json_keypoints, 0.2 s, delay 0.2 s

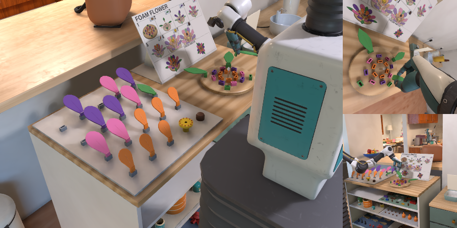R 455 -569 157, -29 -11 -95, 76 -63 -16, 5, tips 16 33 124, 16 59 125, 7 45 62, -10 43 56, -22 42 51. Base. Camera -157 564 774, 52 -61 -59, -77 -64 -2
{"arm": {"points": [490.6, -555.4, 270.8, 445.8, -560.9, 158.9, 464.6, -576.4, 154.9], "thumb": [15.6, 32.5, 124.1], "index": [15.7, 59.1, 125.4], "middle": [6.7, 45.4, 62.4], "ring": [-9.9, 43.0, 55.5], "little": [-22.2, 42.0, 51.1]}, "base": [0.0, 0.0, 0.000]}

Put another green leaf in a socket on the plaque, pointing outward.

{"arm": {"points": [455.5, -593.7, 244.9, 405.8, -601.8, 135.5, 417.1, -618.1, 133.4], "thumb": [16.5, 40.1, 122.3], "index": [16.9, 51.1, 122.9], "middle": [6.7, 45.0, 62.7], "ring": [-10.0, 42.8, 55.6], "little": [-21.4, 41.6, 50.8]}}
